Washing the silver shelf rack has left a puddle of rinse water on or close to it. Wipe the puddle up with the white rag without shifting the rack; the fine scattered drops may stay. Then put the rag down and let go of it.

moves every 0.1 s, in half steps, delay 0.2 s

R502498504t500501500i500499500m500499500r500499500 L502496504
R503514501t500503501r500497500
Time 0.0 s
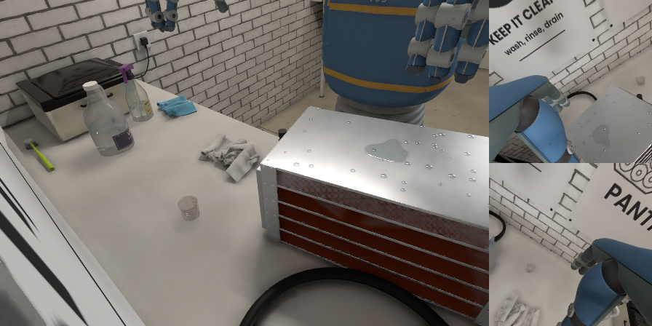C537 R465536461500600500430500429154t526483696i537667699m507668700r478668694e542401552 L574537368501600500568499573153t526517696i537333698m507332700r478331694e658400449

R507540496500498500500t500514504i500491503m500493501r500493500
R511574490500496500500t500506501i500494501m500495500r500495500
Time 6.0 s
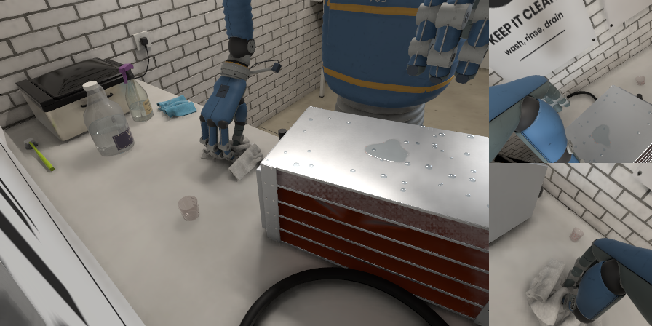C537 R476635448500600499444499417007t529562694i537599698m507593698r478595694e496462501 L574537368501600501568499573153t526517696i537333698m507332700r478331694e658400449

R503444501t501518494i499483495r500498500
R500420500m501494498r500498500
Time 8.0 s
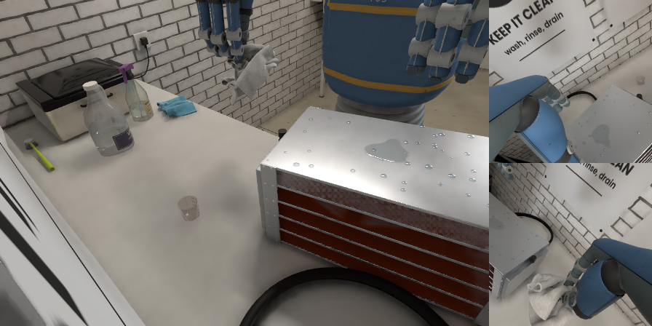C537 R491554437499600500465500406000t530565695i537597700m508582698r478585694e526409541 L574537368501600501568499573153t526517696i537333698m507332700r478331694e658400449

hold
Ri499476492
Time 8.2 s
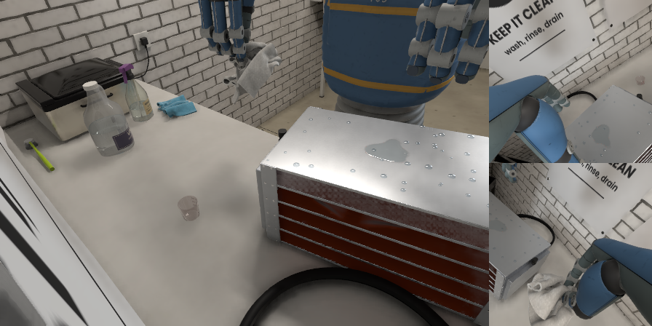C537 R492553437499600500466500406000t530565695i537597700m508582698r478584694e526409542 L574537368501600501568499573153t526517696i537333698m507332700r478331694e658400449

Rt500525490
hold
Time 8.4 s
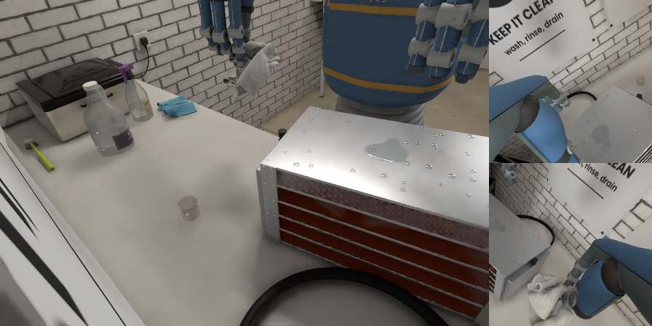C537 R492553437500600499466499406000t530565695i537597700m508582698r478584694e525409543 L574537368501600501568499573153t526517696i537333698m507332700r478331694e658400449

R502498504
Rm500493497
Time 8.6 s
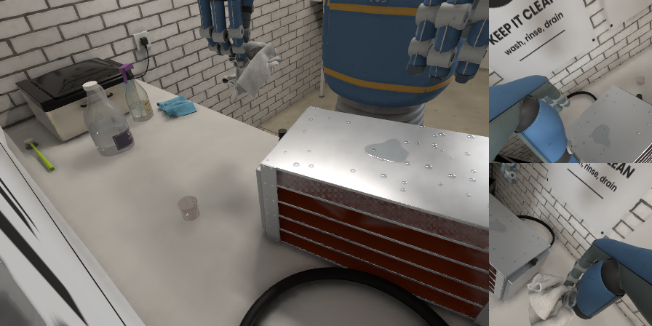C537 R492553437500600499466499406000t530565695i537597701m508582698r478584694e524409543 L574537368501600501568499573153t526517696i537333698m507332700r478331694e658400449

hold
Rr500499500
